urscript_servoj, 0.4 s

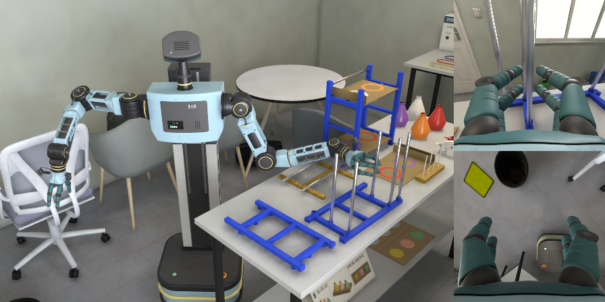R joints 87 119 -113 115 -110 62 2, 252 -559 -6, 8 -15 -99, -100 0 -8, 112, tips 19 -66 131, 19 66 131, -19 66 131, -19 -66 131. L joints 0 17 87 90 79 -54 20, 271 765 150, 83 56 1, 56 -83 0, 19, tips 19 18 131, 19 -18 131, -19 -18 131, -19 18 131. Torso joints 655. Base. Camera 1833 323 1063, -88 -8 -47, -7 100 -4
servoj([1.5171, 2.0814, -1.9721, 2.0107, -1.9136, 1.0738, 0.0425]) # right
rq_move(0) # right
set_thumb([0.019, -0.066, 0.131]) # right
set_index([0.019, 0.066, 0.131]) # right
set_middle([-0.019, 0.066, 0.131]) # right
set_ring([-0.019, -0.066, 0.131]) # right
servoj([0.0026, 0.2935, 1.5178, 1.5655, 1.3782, -0.9500, 0.3497]) # left
rq_move(211) # left
set_thumb([0.019, 0.018, 0.131]) # left
set_index([0.019, -0.018, 0.131]) # left
set_middle([-0.019, -0.018, 0.131]) # left
set_ring([-0.019, 0.018, 0.131]) # left
set_torso([0.655])
set_base([0.000, 0.000, 0.0000])

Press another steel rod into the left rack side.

servoj([-0.1556, 0.2405, 1.5793, 1.7406, 1.3758, -1.1010, 0.4331]) # left
rq_move(208) # left
set_base([0.000, 0.000, -0.0001])
